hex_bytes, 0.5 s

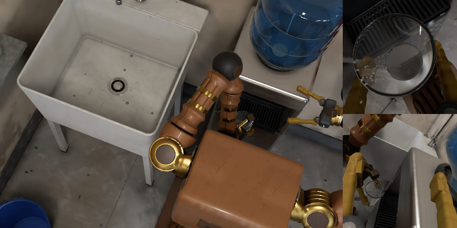R 481 1390 625, -92 19 36, 33 -18 93, 100. L 352 1673 662, 41 75 51, 78 0 -63, 80. Camera 1877, 4 92 39, 100 -5 0

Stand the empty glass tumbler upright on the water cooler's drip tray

800800800800800800000A29804B228307FE7B76E9
